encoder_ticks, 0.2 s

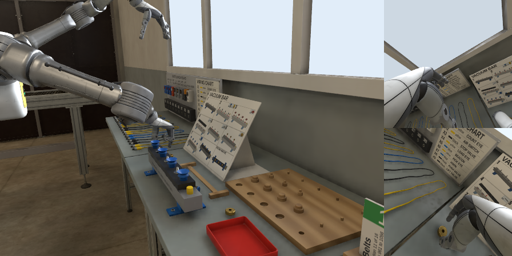R joints 56 45 -81 109 24 -69 87, 638 -111 25, 0 0 -100, 100 6 0, 24, tips 14 22 134, 17 79 135, 7 47 80, -11 43 72. L joints 112 36 -67 69 -102 90 -124, 674 -29 506, 0 0 -100, -100 0 0, 104, tips 9 10 133, 25 -112 135, 6 -113 135, -11 -113 131. Torso joints 753. Camera 85 -1242 415, 51 82 -24, 84 -54 -5
2680,2555,1123,3287,2317,1261,3040,24,14,22,134,17,79,135,7,47,80,-11,43,72,3318,2462,1284,2832,892,3071,638,104,9,10,133,25,-112,135,6,-113,135,-11,-113,131,753

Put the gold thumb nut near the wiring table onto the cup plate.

2672,2551,1121,3280,2308,1266,3041,24,14,22,134,17,79,136,7,47,81,-11,44,71,3318,2462,1284,2832,892,3072,638,104,9,10,133,25,-112,135,6,-113,135,-11,-113,131,753
